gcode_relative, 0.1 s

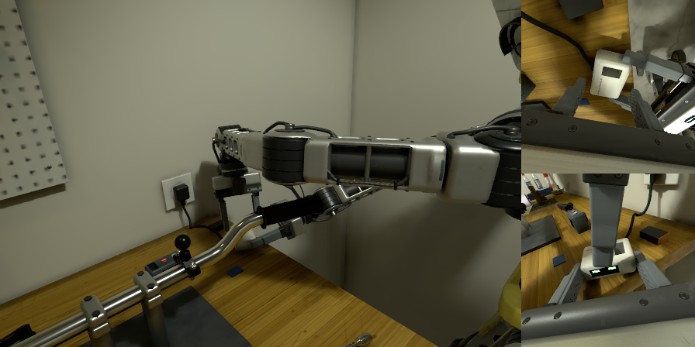R 508 319 920, 41 88 -25, 91 -42 0, 75. L 518 338 954, -26 12 -96, -43 -91 0, 66. Camera -70 749 1370, 72 -59 -37, -65 -76 -6

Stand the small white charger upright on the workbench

T1 G91 G1 X0.0 Y0.0 Z0.0 A0.0 B0.0 C0.0 S65.3
T2 G91 G1 X9.7 Y-1.2 Z4.4 A1.1 B-0.3 C-2.7 S66.4
